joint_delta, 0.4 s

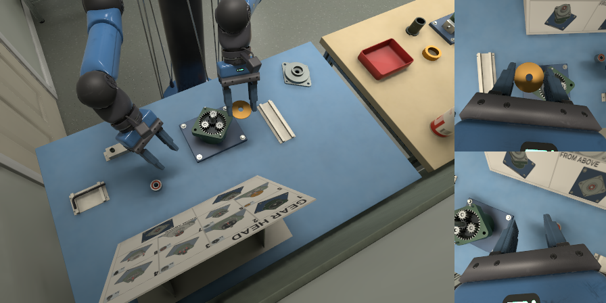R joints 2 2 103 26 -81 134, 538 -134 116, 40 42 -81, 71 -70 -1, 50. L joints -28 -9 122 -16 -83 -154, 460 83 151, 57 1 -82, 1 -100 -1, 54. Torso joints 804. Base. Camera 831 -62 763, -38 12 -92, 23 97 3

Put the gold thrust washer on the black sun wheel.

R548523384489609498500 L412513447514549484490 B500500500
